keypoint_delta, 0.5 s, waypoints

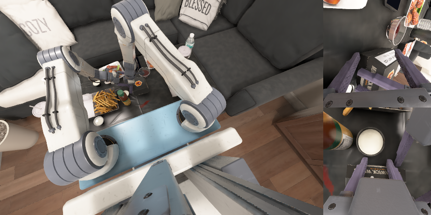R -237 703 422, -26 96 -10, -35 0 94, 43. L -238 694 494, 74 62 27, 44 -75 49, 80. Camera 745, 0 93 36, 100 0 0

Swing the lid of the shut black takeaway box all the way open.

R511492504479493497482493489 L507502502500499502502498499
